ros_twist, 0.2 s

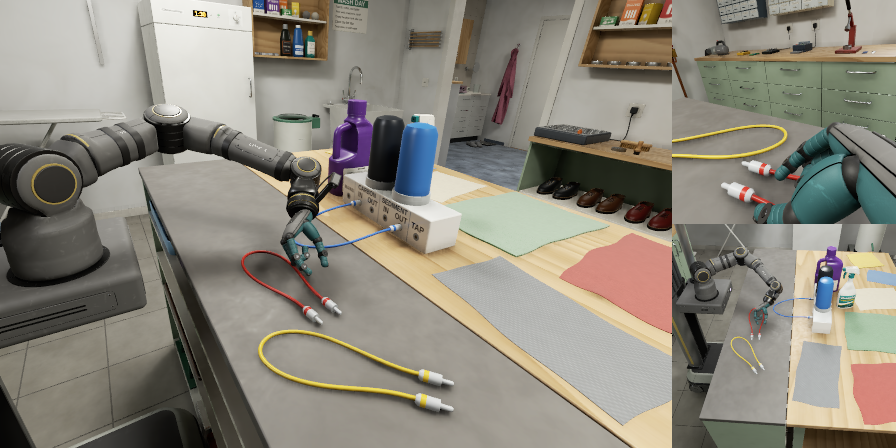R 442 -255 912, 16 -75 -64, -98 -20 0, 15, tips 13 20 104, 13 59 106, 6 36 62. Base. Camera 164 -713 1248, 52 74 -42, 83 -55 5

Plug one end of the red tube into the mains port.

twist: {linear: {x: -0.037, y: -0.015, z: -0.009}, angular: {x: 0.01, y: 0.00, z: -0.23}}
gripper: {position: 0.015}
thumb: {thumb_x: 0.000, thumb_y: 0.000, thumb_z: 0.000}
index: {index_x: 0.000, index_y: 0.000, index_z: 0.000}
middle: {middle_x: 0.000, middle_y: 0.000, middle_z: 0.000}
cmd_vel: {linear: {x: 0.000, y: 0.000}, angular: {z: 0.00}}
